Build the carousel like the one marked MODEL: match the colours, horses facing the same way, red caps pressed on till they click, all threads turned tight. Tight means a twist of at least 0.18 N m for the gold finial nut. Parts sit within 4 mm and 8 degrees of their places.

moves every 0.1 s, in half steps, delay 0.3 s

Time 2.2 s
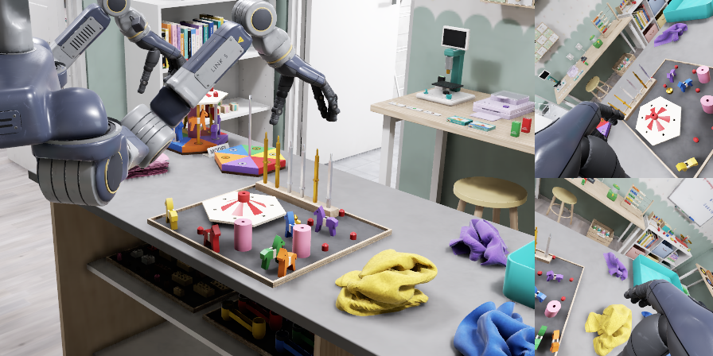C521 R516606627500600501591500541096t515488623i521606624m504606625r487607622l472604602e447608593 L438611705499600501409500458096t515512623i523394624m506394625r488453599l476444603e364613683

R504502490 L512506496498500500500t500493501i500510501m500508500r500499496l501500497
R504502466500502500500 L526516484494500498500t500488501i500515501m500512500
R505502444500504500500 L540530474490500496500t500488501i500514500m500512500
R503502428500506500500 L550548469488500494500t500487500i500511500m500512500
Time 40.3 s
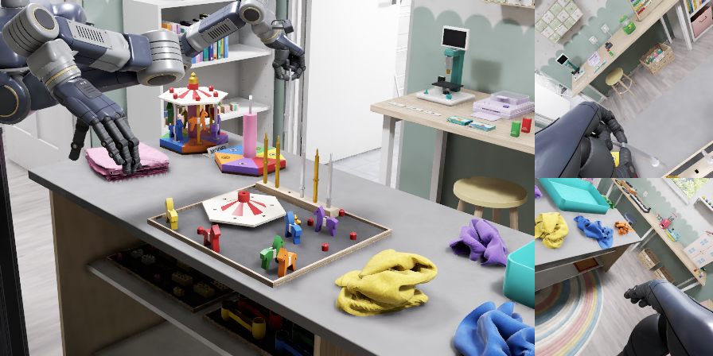C521 R431605556501600500593499463096t515488623i521606624m504606625r487607622l472604602e452579621 L514617760501600502423502437000t518465606i519446608m507455565r490459558l479459553e440609776

L493490608500520496500
L493490608502520496500
L493492606502520496500
L493490606502520496500
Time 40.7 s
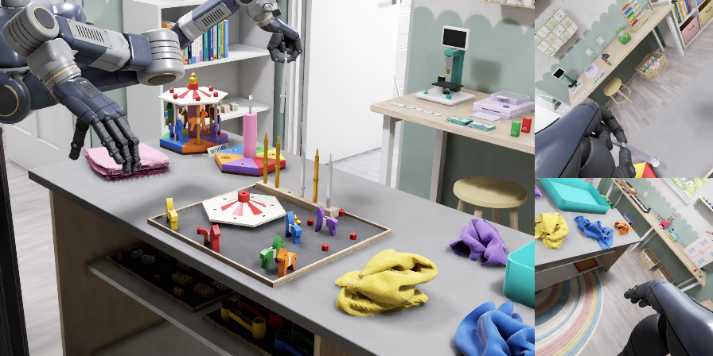C521 R431605557501600500593499463096t515488623i521606624m504606625r487607622l472604602e452579621 L511612783503600502414503449000t518465606i519446608m507455565r490459558l479459553e431607785

L493492606502520496500e450488535
L495496604502520498500e454484529
L495498592502518498500e460486524
L497500572502514496500
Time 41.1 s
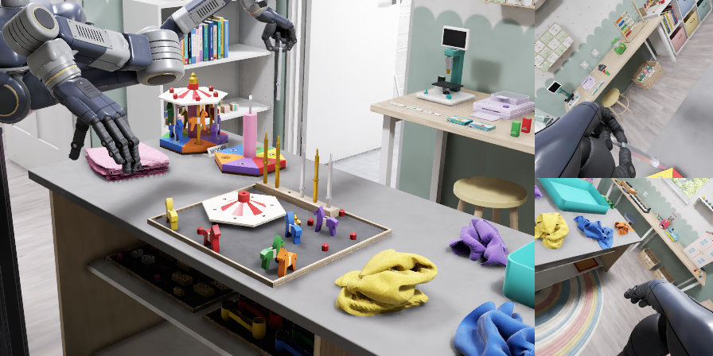C521 R431605557501600500593499463096t515488623i521606624m504606625r487607622l472604602e452579621 L508609807506600503407506463000t518465606i519446608m507455565r490459558l479459553e424607791

L501502548500508498500
L506500522
L506502504
L506502500502500500500
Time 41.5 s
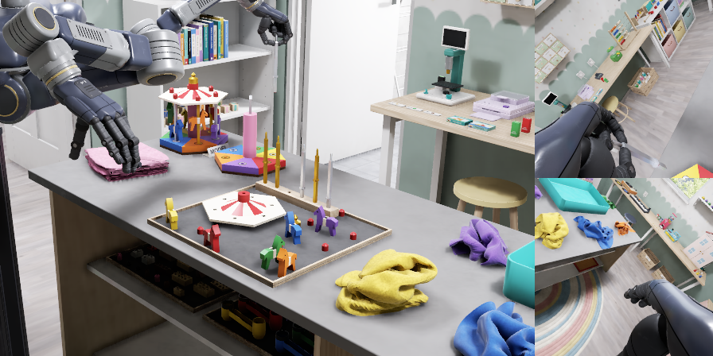C521 R431605557501600500593499463096t515488623i521606624m504606625r487607622l472604602e452579621 L506609825508600503404509474000t518465606i519446608m507455565r490459558l479459553e421602793

hold
L506510500
L506528500
L506550502
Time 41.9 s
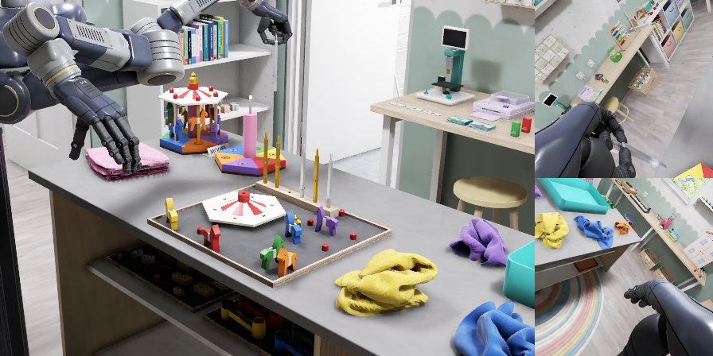C521 R431605557501600500593499463096t515488623i521606624m504606625r487607622l472604602e452579621 L506609827508600503404509475000t518465606i519446608m507455565r490459558l479459553e421601793

L506570502
L506584502
L506592504e452562511
L506598502e450564507
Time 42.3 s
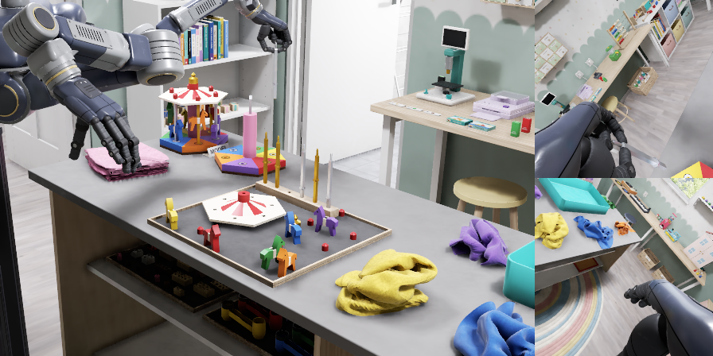C521 R431605557501600500593499463096t515488623i521606624m504606625r487607622l472604602e452579621 L506617826508600504404509475000t518465606i519446608m507455565r490459558l479459553e420605793

L506600500e454566501
L506596500e456560500
L506586502
L506572500
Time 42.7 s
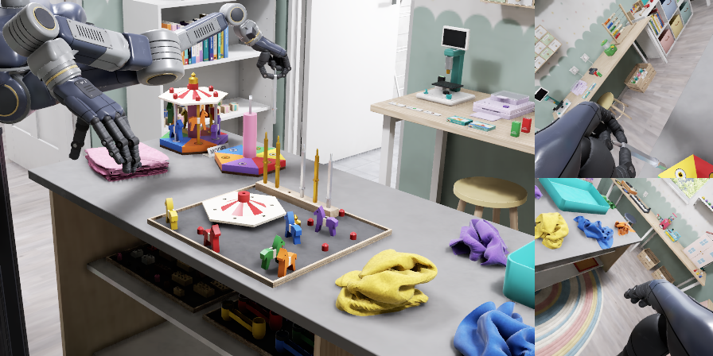C521 R431605557501600500593499463096t515488623i521606624m504606625r487607622l472604602e452579621 L506638827508600503404509475000t518465606i519446608m507455565r490459558l479459553e416618793

L506554500
L506536502
L504518502
L506506500
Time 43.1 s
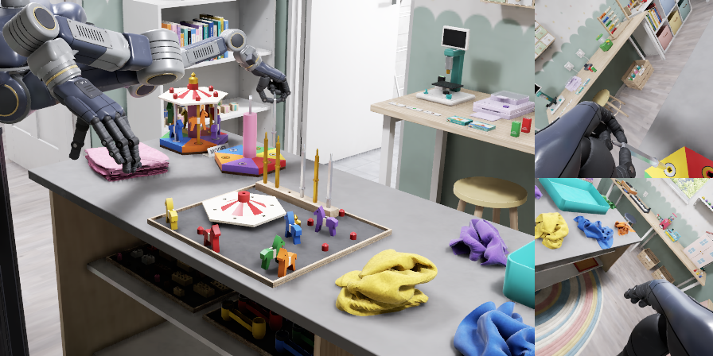C521 R431605557501600500593499463096t515488623i521606624m504606625r487607622l472604602e452579621 L506655827508600503404509475000t518465606i519446608m507455565r490459558l479459553e414628790

hold
hold
L504506502
L504510502
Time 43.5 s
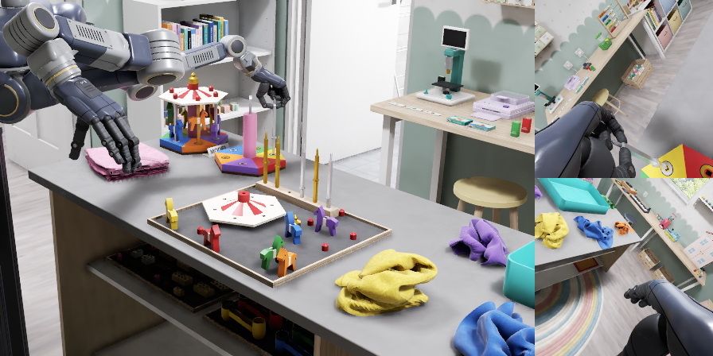C521 R431605557501600500593499463096t515488623i521606624m504606625r487607622l472604602e452579621 L506658827508600503404509475000t518465606i519446608m507455565r490459558l479459553e413630789

L504514502
L504518500
L506522500
L506524502
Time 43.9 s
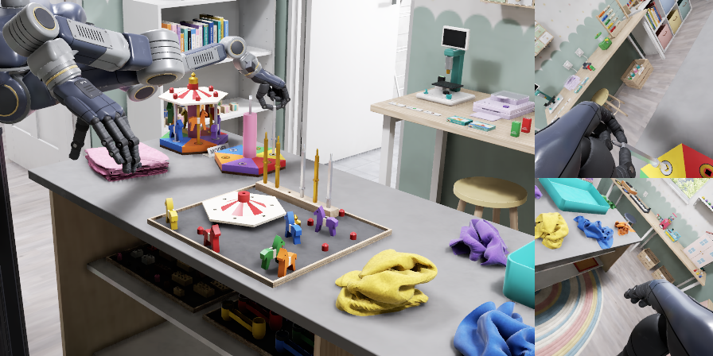C521 R431605557501600500593499463096t515488623i521606624m504606625r487607622l472604602e452579621 L506659827508600503404509475000t518465606i519446608m507455565r490459558l479459553e413630789

L506522502
L506518502
hold
hold
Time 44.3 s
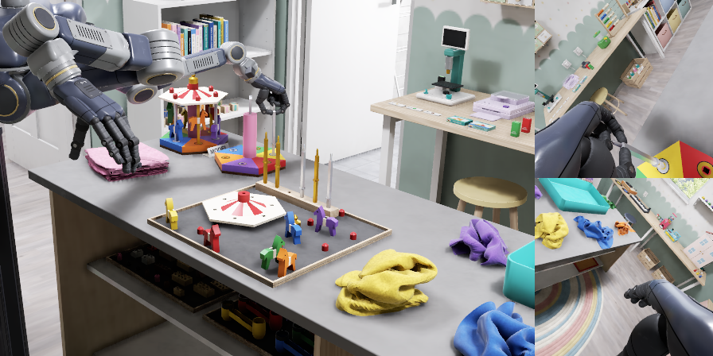C521 R431605557501600500593499463096t515488623i521606624m504606625r487607622l472604602e452579621 L506663827508600503404509475000t518465606i519446608m507455565r490459558l479459553e413632788

hold
Lt500498500i500502499
Lt500501500i500501500
Lt500502500i500498500
Lt500503500i500497500
Lt500504500i500496500
Li499495500
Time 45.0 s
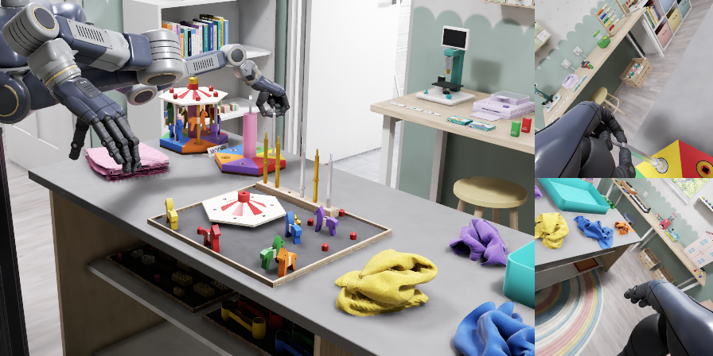C521 R431605557501600500593499463096t515488623i521606624m504606625r487607622l472604602e452579621 L506665827508600503404509475000t518466606i519445608m507455565r490459558l479459553e413633788

L506502500t500501500i499495500m500501504r500500502l500501502
Lt500499500m500500506l501502503
L506500502t500501500i499496499m500501507r500501506l500501505
L506484502m500500505
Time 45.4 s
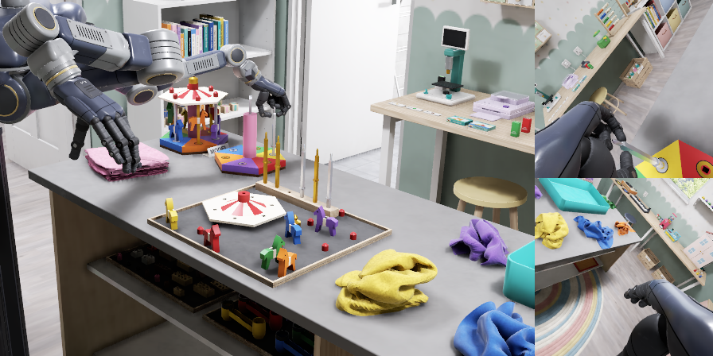C521 R431605557501600500593499463096t515488623i521606624m504606625r487607622l472604602e452579621 L506665827508600503404509475007t518470606i519440608m507455565r490459558l479460553e413633788

L506462500500498502500r500500504
L506438496i500499500m500500502r500500502l501500502e474480524
L508422488500498500500r500500502
L512436458500494502500
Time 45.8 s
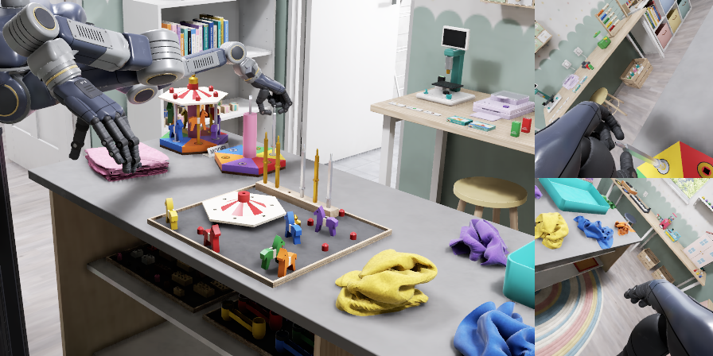C521 R431605557501600500593499463096t515488623i521606624m504606625r487607622l472604602e452579621 L506662827508600503404509475009t518470606i518436607m507457573r490460564l478461557e413632788

L519460426498488502500l500500501
L525484408498484502500
L527498402498484504500e490518496
L527502400498484504500e498514494
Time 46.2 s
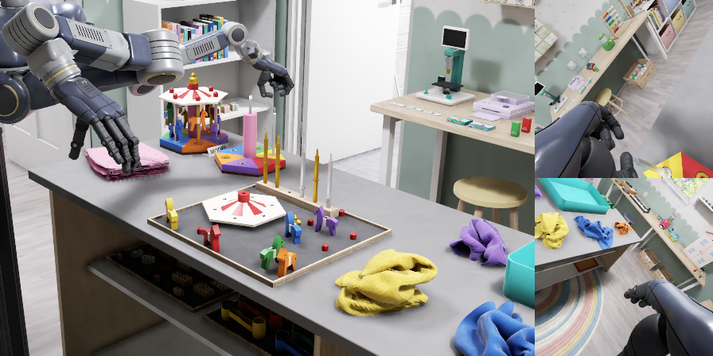C521 R431605557501600500593499463096t515488623i521606624m504606625r487607622l472604602e452579621 L507647820507600504405508471010t518471606i518435608m507457574r490460566l479461559e414627790

L525502400498482504500e504512490
L525504400498482502500e512510486
L527504400498482502500e518506484
L527504400496484504500e524502480
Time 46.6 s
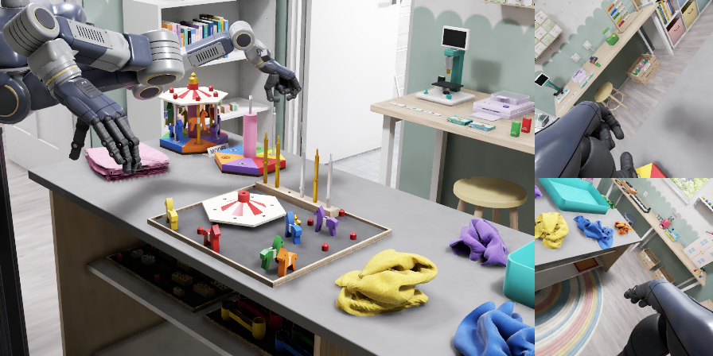C521 R431605557501600500593499463096t515488623i521606624m504606625r487607622l472604602e452579621 L512645798505600504409506459010t518471606i518435608m507457574r490460566l479461560e418629787

L527502400496484504500e528498476
L527502402498482502500e530496474
L527502402498482502500e532494470
L527502400498484502500e536492462
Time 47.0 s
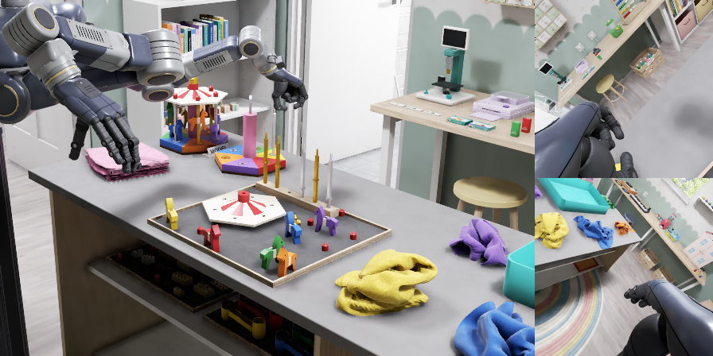C521 R431605557501600500593499463096t515488623i521606624m504606625r487607622l472604602e452579621 L516645775502600502415503447010t518471606i518435608m507457574r490460566l479461560e427629780

L525506400498484502500e534492458
L523520410496486502500e528498460
L523534426498488502500e516506468
L517544454498492502500
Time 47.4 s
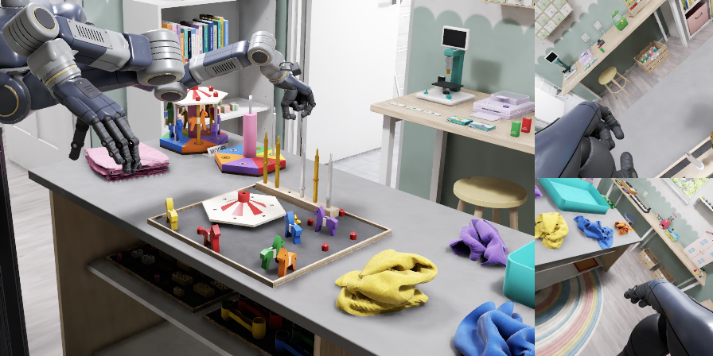C521 R431605557501600500593499463096t515488623i521606624m504606625r487607622l472604602e452579621 L521645753501600501423502436010t518471606i518435608m507457574r490460566l479461560e438626770

L510544480
L508530494
L506514498500500500500
hold
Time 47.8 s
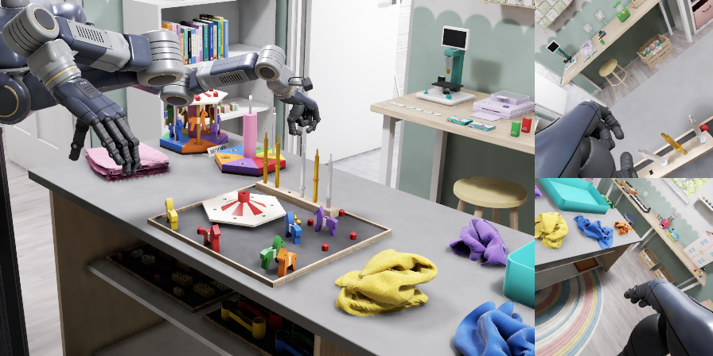C521 R431606556501600500593499463096t515488623i521606624m504606625r487607622l472604602e452579621 L524652739500600500429500430010t518471606i518435608m507457574r490460566l479461560e445626759

hold
hold
hold
L508502500
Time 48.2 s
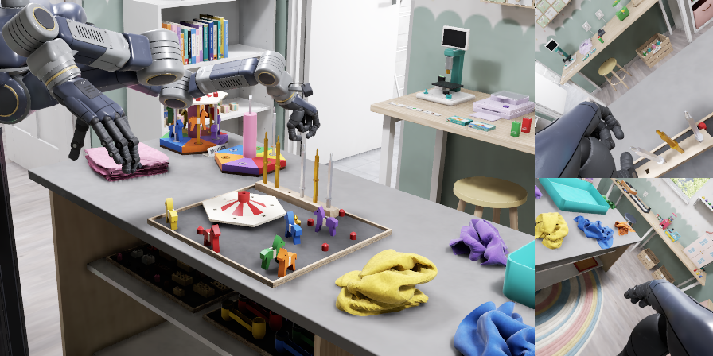C521 R431605556501600500593499463096t515488623i521606624m504606625r487607622l472604602e452579621 L523655739500600500429500430010t518471606i518435608m507457574r490460566l479461560e444628758

L510502500
hold
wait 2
L506518498
L504532498
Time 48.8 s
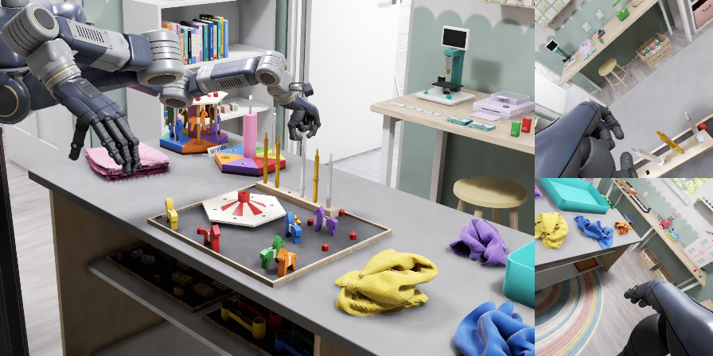C521 R431605556501600500593499463096t515488623i521606624m504606625r487607622l472604602e452579621 L524655739500600500429500430010t518471606i518435608m507457574r490460566l479461560e444628758

L504542500500502500500
L506546500t500496500i500504500
L506538498t500495500i500505500
L506528498
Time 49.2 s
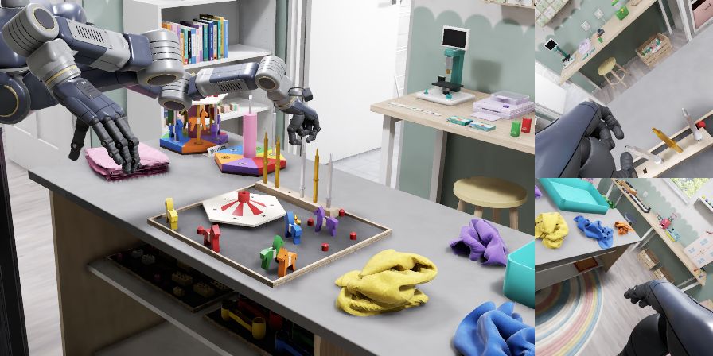C521 R431605556501600500593499463096t515488623i521606624m504606625r487607622l472604602e452579621 L524659739500600500429500430010t518471606i518435608m507457574r490460566l479461560e444629758

L508516498i501505500
Li501505500
L506506500t500499500i501505500
Lt500498500i500505500
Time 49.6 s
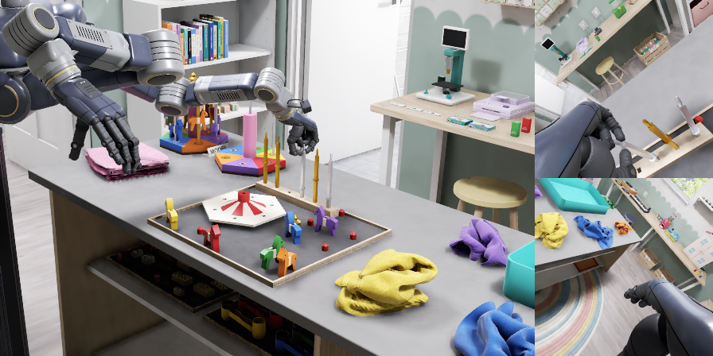C521 R431605556501600500593499463096t515488623i521606624m504606625r487607622l472604602e452579621 L524665739500600500428500430003t518466606i518440608m507457574r490460566l479461560e442633758

Lt500499500i500502500
Lt500499499i500501499m500500499l500500499
L506492500t501498498i501503498m500500497r500500497l501500497
L506470500
L504444504t500496498i500504498m500500497r500500497e500476528
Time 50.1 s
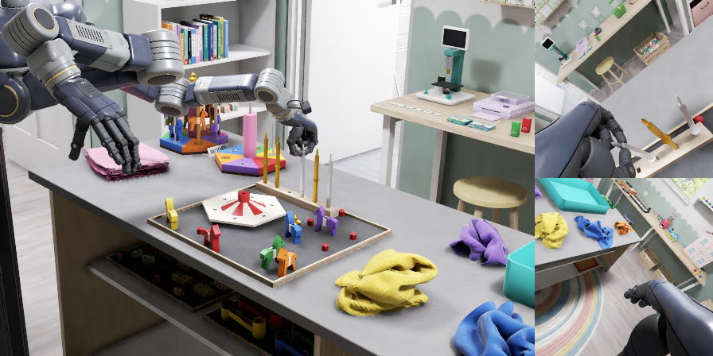C521 R431605556501600500593499463096t515488623i521606624m504606625r487607622l472604602e452579621 L524666739500600500428500430000t518465607i519445608m507457574r490460566l479461560e442633758

L502422510m500500497r500500497l501500497
L496410522m500500497
L488408536i501504498m500500497r500500497
L481412546m500500497r500499497l500499498
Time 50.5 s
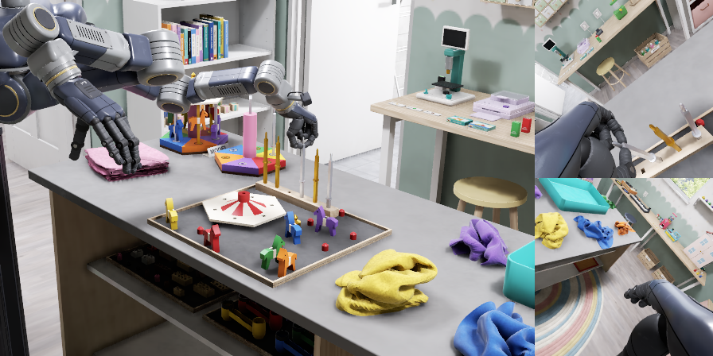C521 R431605556501600500593499463096t515488623i521606624m504606625r487607622l472604602e452579621 L523658739500600500428500430000t518465606i519445608m507457571r490460563l479461557e443630759

L479414550502500500500e485462552
L479414552m500500497e481458554
L477418556e479462550
L471432566500500500500m500499498r500499499l500499499e469472556
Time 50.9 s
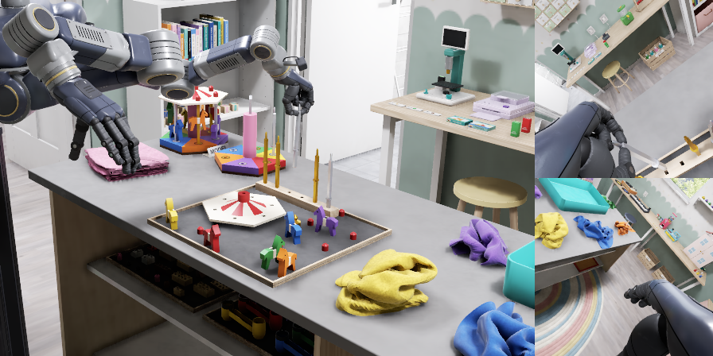C521 R431605556501600500593499463096t515488623i521606624m504606625r487607622l472604602e452579621 L520637747500600500428500430000t517465606i519446608m507456567r490460560l479461554e444622764

L465452578502500498500e455486564
L461468588e443496567
L457478592
L457482594502498498500
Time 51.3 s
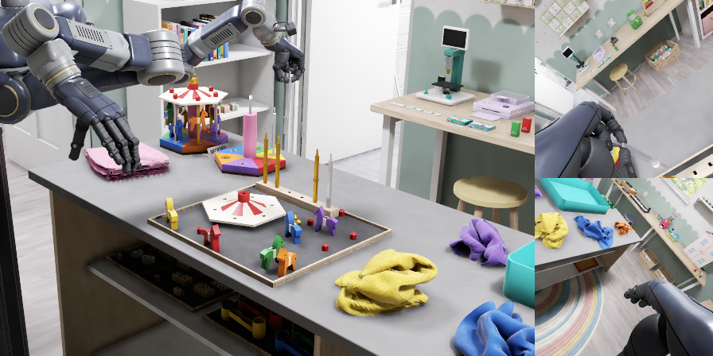C521 R431606556501600500593499463096t515488623i521606624m504606625r487607622l472604602e452579621 L513619760501600501428502431000t517465606i519446608m507456565r490459558l479460553e441614772

L459482592
L457482592
L457484592502500500500e427500551
L457488594502500498500e423500549
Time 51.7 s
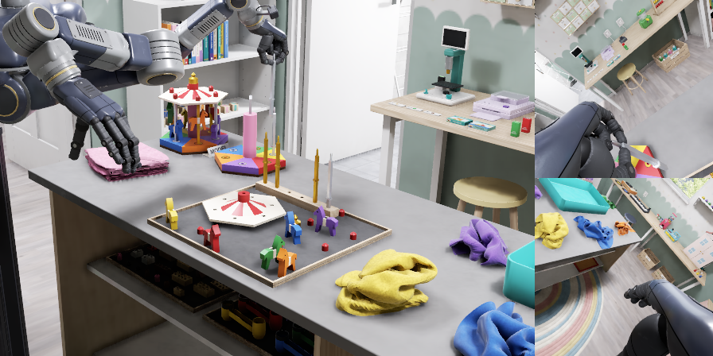C521 R431605557501600500593499463096t515488623i521606624m504606625r487607622l472604602e452579621 L502613780503600503429504430000t517465606i519446608m507455564r490458558l479459552e431614783

L457492594e426506541
L457498594502500498500e426508535
L457502594e426510531
L457502592502498498500e430508527
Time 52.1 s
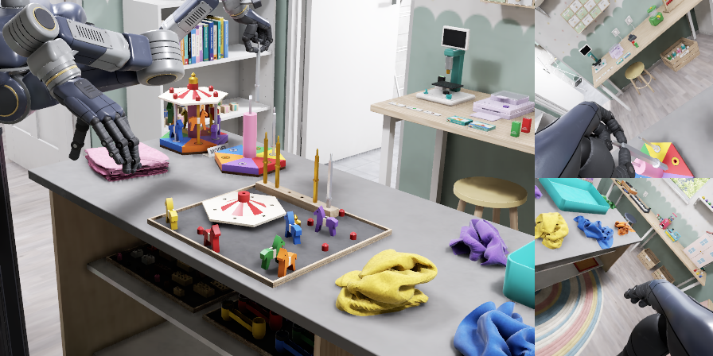C521 R431605557501600500593499463096t515488623i521606624m504606625r487607622l472604602e452579621 L491609801504600504429506430000t517465606i519446608m507455564r490458558l479459552e420614792

L459502588e434506523
L465502574e440502519
L475504556502500498500
L486504536
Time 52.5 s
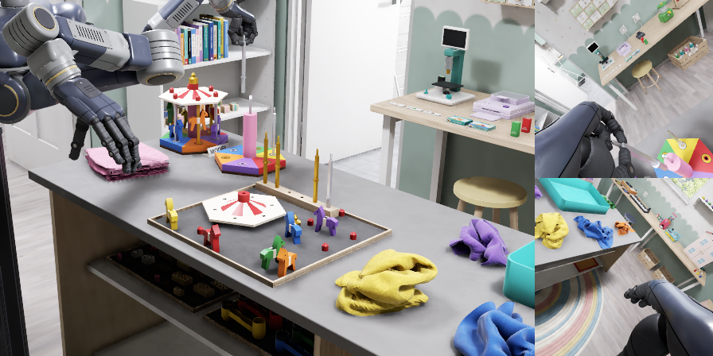C521 R431605557501600500593499463096t515488623i521606624m504606625r487607622l472604602e452579621 L481609822505600505429507430000t517465606i519446608m507455564r490458558l479459552e409615797

hold
L504500502
hold
hold
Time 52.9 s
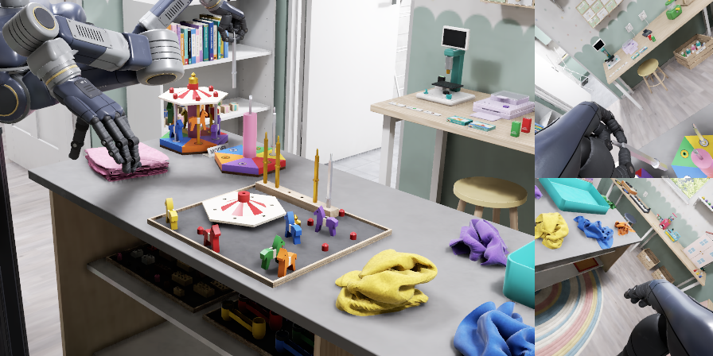C521 R431605557501600500593499463096t515488623i521606624m504606625r487607622l472604602e452579621 L474609835506600506429509430000t517465606i519446608m507455564r490458558l479459552e403615799

hold
hold
L504502498
L504500498
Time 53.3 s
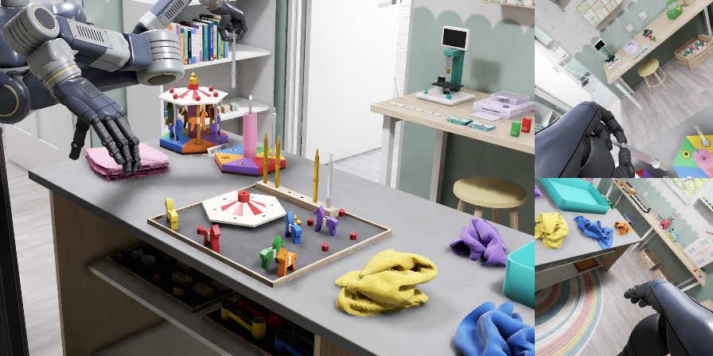C521 R431605557501600500593499463096t515488623i521606624m504606625r487607622l472604602e452579621 L474609836506600506429509430000t517465606i519446608m507455564r490458558l479459552e403615799

Lt501497500r499499499
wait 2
L504522500
L504546500
L504568500502498502500
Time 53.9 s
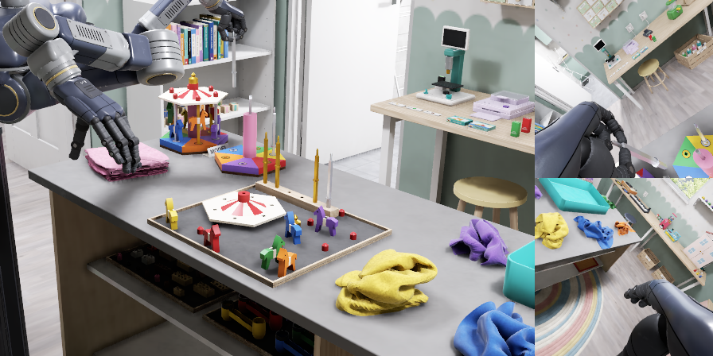C521 R431605557501600500593499463096t515488623i521606624m504606625r487607622l472604602e452579621 L474609835506600506429509430000t518465606i519446608m507455564r490458557l479459552e403615799

L504582500
L504592500e450564485
L504596500500498500500e448564481
L504598500e452564475
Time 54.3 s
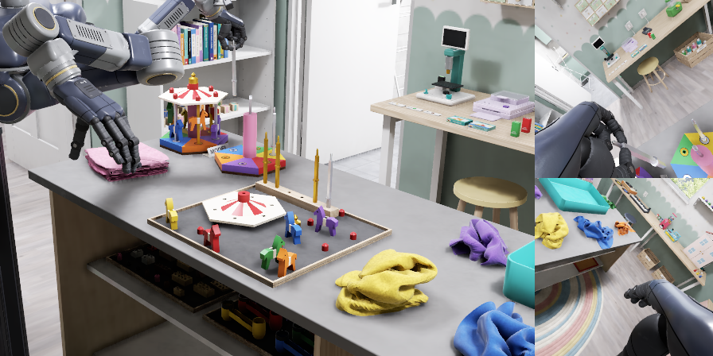C521 R431605557501600500593499463096t515488623i521606624m504606625r487607622l472604602e452579621 L473618835506600507430509429000t518465606i519446608m507455564r490458557l478459552e401622797

L504598500e454562471
L504590498e456556472
L504578498e460548474
L504560500e464536480
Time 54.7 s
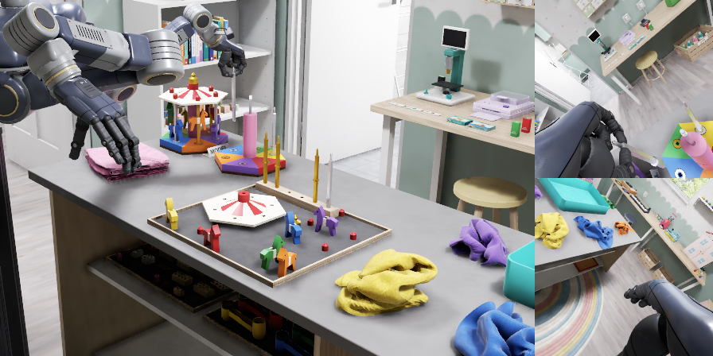C521 R431605557501600500593499463096t515488623i521606624m504606625r487607622l472604602e452579621 L474638835505600507430509429000t518465606i519446608m507455564r490458557l478459552e396635793

L504544500
L504522500
L504508500
hold
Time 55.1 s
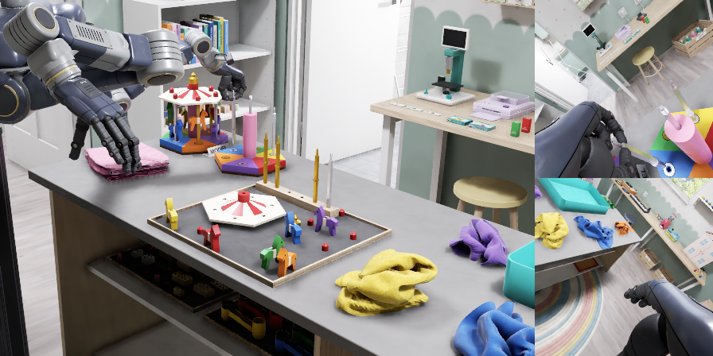C521 R431605557501600500593499463096t515488623i521606624m504606625r487607622l472604602e452579621 L474656835505600507430509429000t518465606i519446608m507455564r490458557l478459552e393644787

hold
L500502496
L498502494
L498502496
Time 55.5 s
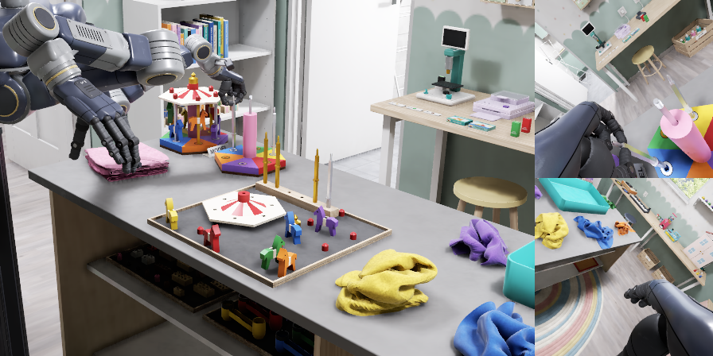C521 R431605557501600500593499463096t515488623i521606624m504606625r487607622l472604602e452579621 L474658835505600508430509429000t518465606i519446608m507455564r490458557l478459552e392645786

hold
hold
hold
L506506500
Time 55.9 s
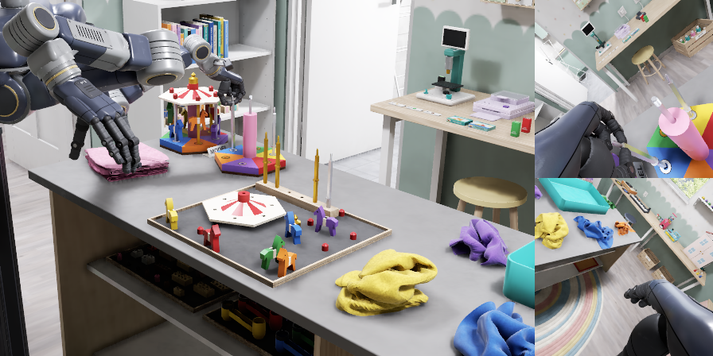C521 R431605557501600500593499463096t515488623i521606624m504606625r487607622l472604602e452579621 L473658834505600508430509429000t518465606i519446608m507455564r490458557l478459552e392645786

L506510500
L506516500
L504518500
L504522500
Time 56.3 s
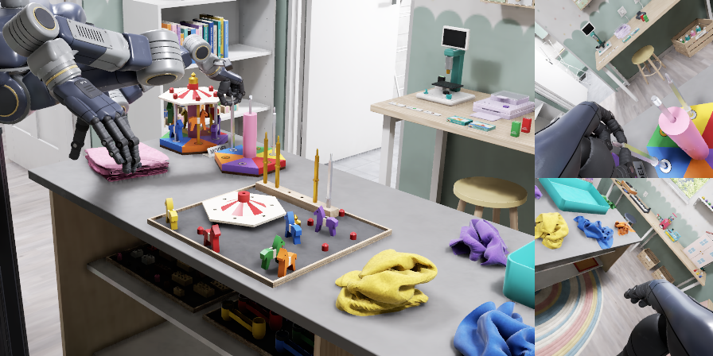C521 R431605557501600500593499463096t515488623i521606624m504606625r487607622l472604602e452579621 L473658835505600508430509429000t518465606i519446608m507455564r490458557l478459552e392645786

L504522500
L504520500
L504518500
hold
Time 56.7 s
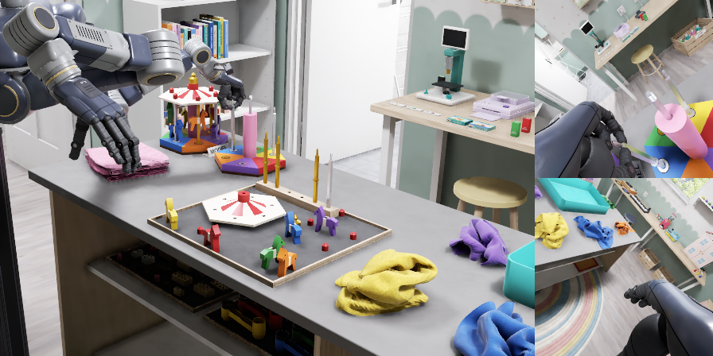C521 R431605557501600500593499463096t515488623i521606624m504606625r487607622l472604602e452579621 L473662835505600508430509429000t518465606i519446608m507455564r490458557l478459552e391647785

L502508500
hold
hold
L504504500i500503499
